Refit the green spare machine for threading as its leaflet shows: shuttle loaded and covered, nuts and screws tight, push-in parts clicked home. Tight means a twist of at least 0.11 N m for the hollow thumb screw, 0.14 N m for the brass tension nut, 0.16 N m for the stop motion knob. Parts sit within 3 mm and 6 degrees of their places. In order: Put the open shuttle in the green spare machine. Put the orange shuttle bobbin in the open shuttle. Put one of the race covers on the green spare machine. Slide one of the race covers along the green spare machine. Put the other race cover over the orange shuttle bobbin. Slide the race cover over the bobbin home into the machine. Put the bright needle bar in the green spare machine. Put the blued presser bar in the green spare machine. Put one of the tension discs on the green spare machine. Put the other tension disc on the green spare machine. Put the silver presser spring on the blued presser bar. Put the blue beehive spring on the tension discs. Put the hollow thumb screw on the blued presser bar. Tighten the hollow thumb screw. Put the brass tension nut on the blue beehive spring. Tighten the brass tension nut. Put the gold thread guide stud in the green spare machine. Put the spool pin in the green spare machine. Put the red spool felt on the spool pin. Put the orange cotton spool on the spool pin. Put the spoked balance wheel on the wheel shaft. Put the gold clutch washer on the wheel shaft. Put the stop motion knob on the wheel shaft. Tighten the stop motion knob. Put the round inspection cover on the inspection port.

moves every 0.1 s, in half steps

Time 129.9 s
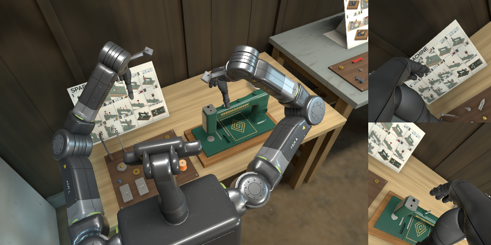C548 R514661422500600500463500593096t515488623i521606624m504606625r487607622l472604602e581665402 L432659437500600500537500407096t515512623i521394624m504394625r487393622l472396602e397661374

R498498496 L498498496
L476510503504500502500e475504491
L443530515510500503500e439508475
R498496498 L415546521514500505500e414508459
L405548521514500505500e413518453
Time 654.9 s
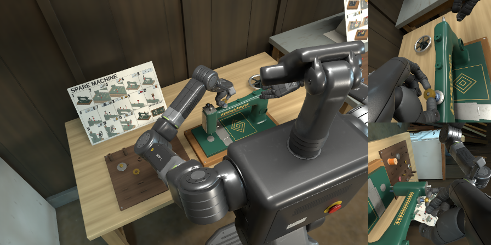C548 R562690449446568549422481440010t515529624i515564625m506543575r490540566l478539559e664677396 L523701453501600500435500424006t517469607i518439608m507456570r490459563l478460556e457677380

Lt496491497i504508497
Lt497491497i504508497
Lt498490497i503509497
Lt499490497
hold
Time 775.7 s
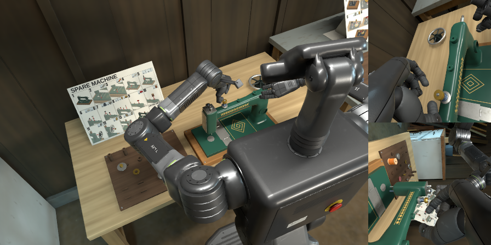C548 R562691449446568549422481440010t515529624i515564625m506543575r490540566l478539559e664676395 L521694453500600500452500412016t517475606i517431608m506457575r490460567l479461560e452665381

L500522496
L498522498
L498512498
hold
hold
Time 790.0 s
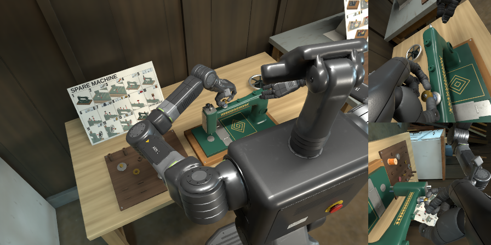C548 R562690449446568550422481440010t515529624i515564625m506543575r490540566l478539559e664676395 L524701452500600500423500436007t517469606i519439608m506455563r490457556l478458551e453667381

Lt500503500i499496500
Lt499504500i499496500
hold
Lt500501500i500498500m500501503r500501502l500501501
Lt500499500m500501507r500500504l500500503
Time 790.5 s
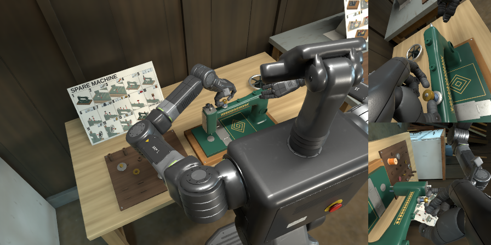C548 R562690449446568549422481440010t515529624i515564625m506543575r490540566l478539559e664676395 L524701453500600500423500436014t517474607i517434608m506455563r490457556l478458551e453667381

Lm500502507r500501504l500501503
Lm500501507r500503504l501502506
Lm500500505r500503504
L498496498r500500503l500500503
L494496500r500499503l500500502
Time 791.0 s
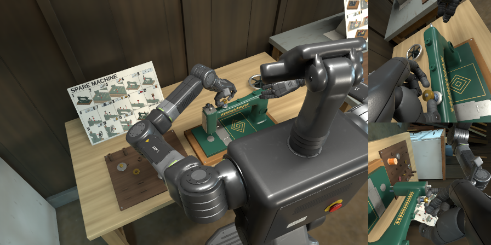C548 R562691449446568549422481440010t515529624i515564625m506543575r490540566l478539559e664676395 L524701453500600500423500436012t517472607i518434608m506457573r490460563l478461558e453667381

L492496502m500500501r500500502
L492496502r500500502
L494496500l501500501
Lr500500501
hold
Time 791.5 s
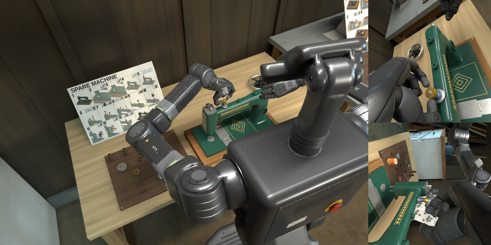C548 R562690449446568549422481440010t515529624i515564625m506543575r490540566l478539559e664676395 L522701454500600500423500436012t517472607i518434608m506457574r490460566l479461560e452667381

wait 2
L502498498t501497500i500503500
Lt500495500i500506500
hold
L498498496t500499500i500506500
Lt500501499i500502499
Lt501499498i501504497m500500499r500500499l500500499
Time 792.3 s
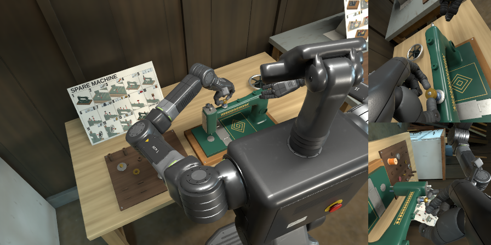C548 R562691449446568549422481440010t515529624i515564625m506543575r490540566l478539559e664676395 L523701454500600500423500436007t517470607i518438609m506457574r490460566l479461560e452667381

Lt501497498i501505497m500500497r500500497l500500497
Lt501498499i501503498
Lt500499500i500502499m500500497r500500497
Lt500501500m500500497r500500497l500500498
Lm500500497r500499498
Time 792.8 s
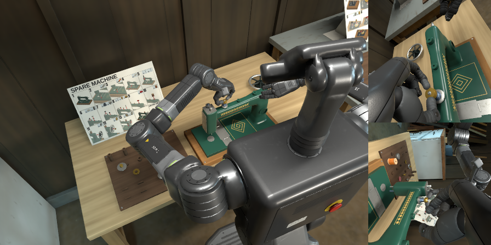C548 R562690449446568549422481440010t515529624i515564625m506543575r490540566l478539559e664676395 L523701454500600500423500436006t518469606i518438608m506456570r490460562l479461557e452667381

Lr500499498l500499498
Lt500499500m500500498
Lm500500499
Lt500496498i501506497l500500499
Lt500494497i501507496m500499498r500499498l500499498
Lm500500497r500499497
Lt501494498i502509496m500500497l500499498
Lm500499498r500499498l500499498
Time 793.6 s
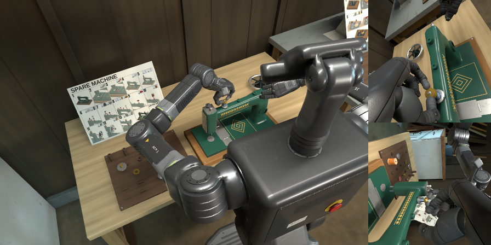C548 R562690449446568549422481440010t515529624i515564625m506543575r490540566l478539559e664676395 L523701454500600500423500436006t517468606i518438608m506456565r490458558l478459553e452667381

Lt501493498i502510496m500499498
Lt501492497i502511495
Lt501490496i502512494
Lt501489494i502514492
Lt501487494i502515491
L500500496500502500500t501485492i503517489r500500499
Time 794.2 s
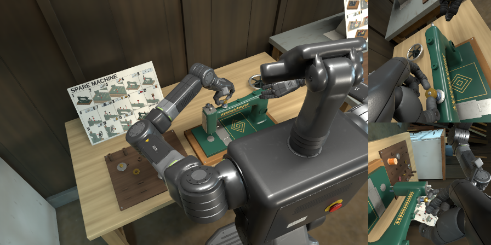C548 R562691449446568549422481440010t515529624i515564625m506543575r490540566l478539559e664676395 L523701454500600500423500436006t518468606i518439608m506455563r490457556l478458551e452667381

L500500498500510500500
L500500498500518500500
L502500496500522500500
L502498496500522500500
L502498496500522498500
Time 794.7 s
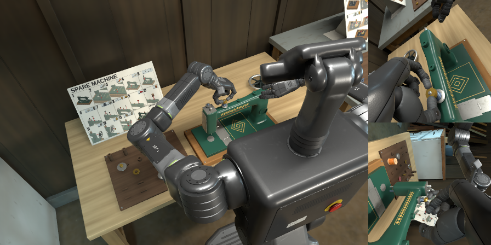C548 R562691449446568549422481440010t515529624i515564625m506543575r490540566l478539559e664676395 L523701454500600500415500448006t519468606i520439608m506455563r490457556l478458551e454666383

L502498496500522498500
L502500496500518500500
L502500496500512500500
L500500496500510500500
L500500496500510500500
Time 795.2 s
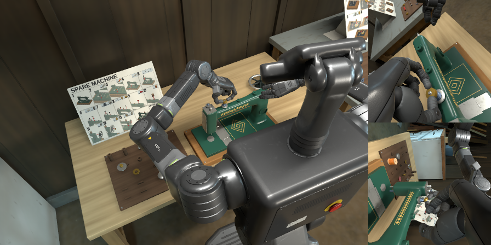C548 R562691449446568549422481440010t515529624i515564625m506543575r490540566l478539559e664676395 L523701454500600500409500459006t520468606i520439608m506455563r490457556l478458551e456666384

L500498498500496500500
hold
hold
hold
hold
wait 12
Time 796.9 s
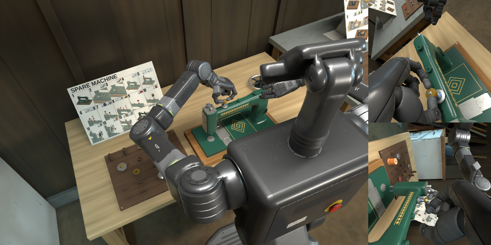C548 R562690449446568549422481440010t515529624i515564625m506543575r490540566l478539559e664676395 L523701454500600500410500457006t519468606i520439608m506455563r490457556l478458551e455666384

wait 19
Lt501484492i501517489
hold
hold
hold
hold
hold
hold
hold
hold
L498498498500502500500
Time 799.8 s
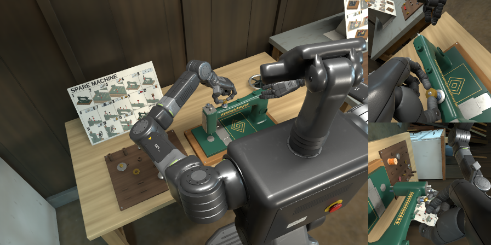C548 R562690449446568549422481440010t515529624i515564625m506543575r490540566l478539559e664676395 L523701454500600500409500458006t519468607i519439608m506455563r490457556l478458551e456666384

L500498498500510500500
L500498498500520500500
L500498498502524500500
L500498496500526500500
L500498496500526498500
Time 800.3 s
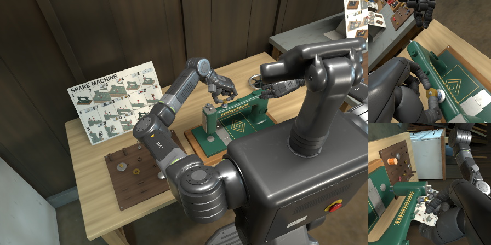C548 R562691449446568549422481440010t515529624i515564625m506543575r490540566l478539559e664676395 L523700454500600499403500474006t521469607i519439608m506455563r490457556l478458551e458665386

L500498496500526498500
L500500496500520500500
L500500496500512500500
L500500496500508500500
L498500496500508500500
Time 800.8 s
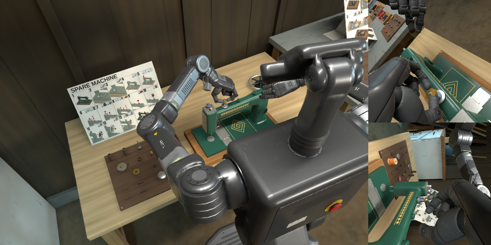C548 R562690449446568549422481440010t515529624i515564625m506543575r490540566l478539559e664676395 L524700454500600499401500488006t522469607i519439608m506455563r490457556l478458551e461665387

L498500496500510500500
L498500498500508500500t497484491
L498500498500506500500
hold
hold
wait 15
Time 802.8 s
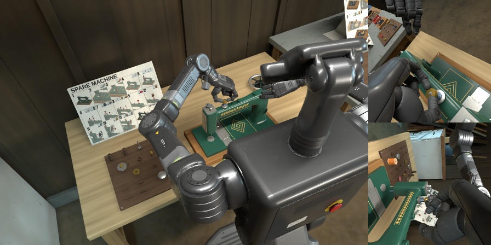C548 R562690449446568549422481440010t515529624i515564625m506543575r490540566l478539559e664676395 L524700454500600499400500493006t520469607i519439608m506455563r490457556l478458551e462664388

L498500496502502500500
L498500496502504500500
L498500496500506500500
L500500498500508500500
L500500496500508500500
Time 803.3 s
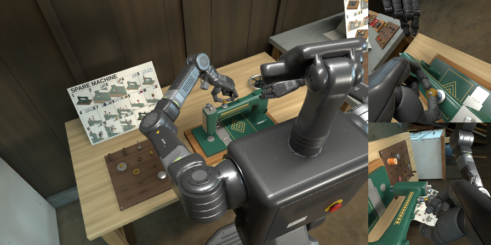C548 R562690449446568549422481440010t515529624i515564625m506543575r490540566l478539559e664676395 L524700454500600500400500497006t520468607i519439608m506455563r490457556l478458551e463664389

L500500496500508500500
L500500496500508500500t497484492
L500500496500508500500
L500500496500508500500
L500500496500508500500
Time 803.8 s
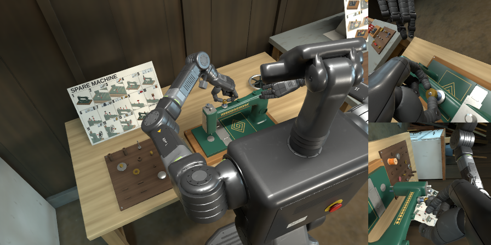C548 R562690449446568549422481440010t515529624i515564625m506543575r490540566l478539559e664676395 L524700454500600500400500504006t519468607i519439608m506455563r490457556l478458551e465663390

hold
L500500496500504500500
hold
hold
L500500498500504500500
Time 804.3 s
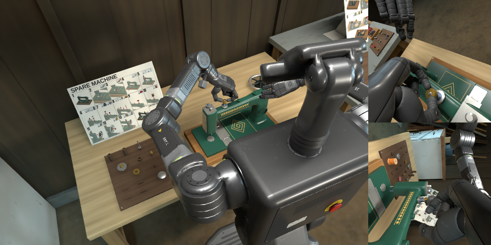C548 R562691449446568549422481440010t515529624i515564625m506543575r490540566l478539559e664676395 L524700454500600500400500506006t519468607i519439608m506455563r490457556l478458551e465663390

hold
hold
L500502498500502500500
L500502498500504500500
hold
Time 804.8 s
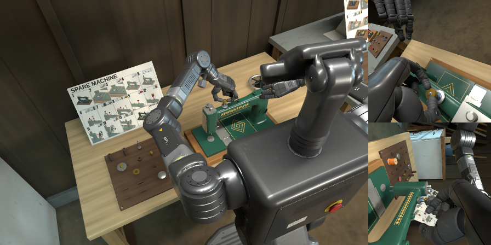C548 R562690449446568549422481440010t515529624i515564625m506543575r490540566l478539559e664676395 L524700454500600499400500509006t519469607i519439608m506455563r490457556l478458551e466662391

hold
L500498498500500500500
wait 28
Lt497484490
hold
hold
hold
hold
hold
hold
hold
hold
hold
hold
hold
hold
hold
hold
hold
hold
L498498498500504500500
L498498498500506500500
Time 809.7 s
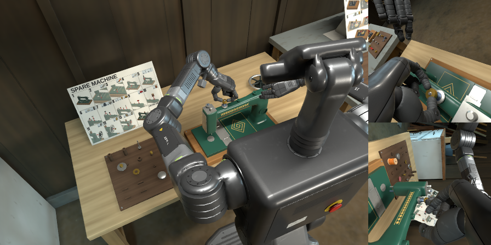C548 R562690449446568549422481440010t515529624i515564625m506543575r490540566l478539559e664676395 L524700454500600499400500509006t518468607i519439608m506455563r490457556l478458551e466662391

L500498498500508500500
L500498498500508500500
hold
hold
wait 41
Lt499489495i501512494
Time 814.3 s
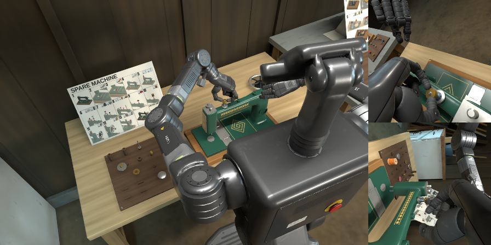C548 R562690449446568549422481440010t515529624i515564625m506543575r490540566l478539559e664676395 L524700454500600499401500513006t518468607i519439608m506455563r490457556l478458551e468662391

Lt500497499i500503499
Lt500501500i500499500
Lt501502500i501498500
Lt500503500i500497500
Lt500503500i500497500
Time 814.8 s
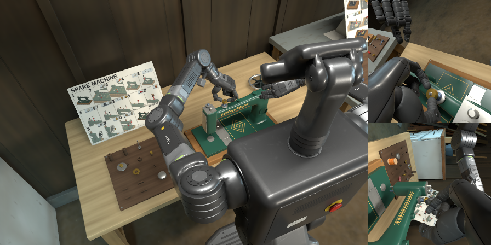C548 R562691449446568549422481440010t515529624i515564625m506543575r490540566l478539559e664676395 L524700454500600499401500513009t518470607i519437608m506455563r490457556l478458551e468662392

Lt499504500i499495500m500501503r500501502l500501501
Lt499502500m500500506r500503503l501502505
Lm500500506r500502506l500501503
Lm500500506r500501504l501501506
Li499500499m500501505l500501504
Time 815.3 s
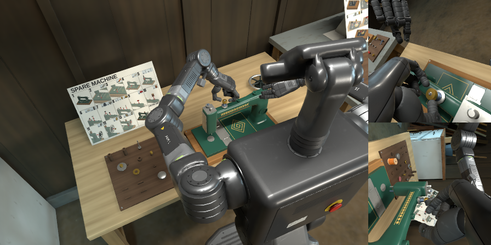C548 R562690449446568549422481440010t515529624i515564625m506543575r490540566l478539559e664676395 L524700454500600499401500513014t517474607i518432608m506456569r490460561l478460555e468662392

Lm500501504r500499504
Lm500500503
Lr500500502l501500501
Lr500500502l501500501
L498494498r500501501
L498484498
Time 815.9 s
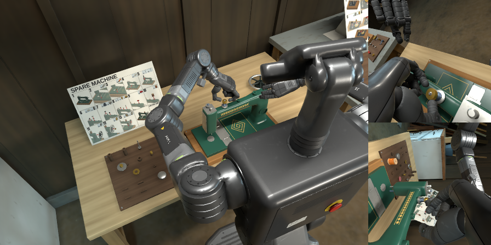C548 R562691449446568549422481440010t515529624i515564625m506543575r490540566l478539559e664676395 L524700454500600499401500513014t517473607i517433608m506456574r490459565l479461559e468662392

L498474498
L498468496
L498470496502496500500
L498480496502480500500
L498490496500466500500
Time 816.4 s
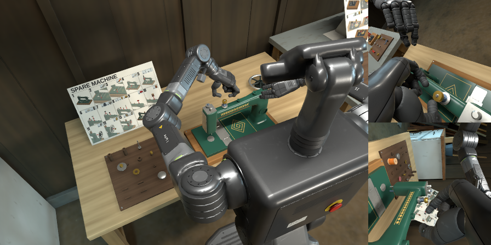C548 R562691449446568549422481440010t515529624i515564625m506543575r490540566l478539559e664676395 L524694454500600500400500508014t517473607i517433608m506456574r490460566l479461559e465660391

L498494496500460500500
L498494496500460500500
L498496496500460498500
L500496496502460498500
L500494496502460500500e471500484
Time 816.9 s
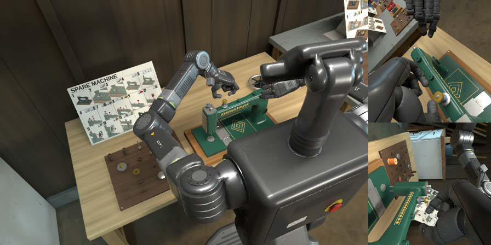C548 R562690449446568549422481440010t515529624i515564625m506543575r490540566l478539559e664676395 L523693454500600500404500472014t517473607i517433608m506456574r490460566l479461559e458663386

L498494494500460500500
L498492494500458500500
L500494494500458500500
L500494496500460500500
L500494496500460500500
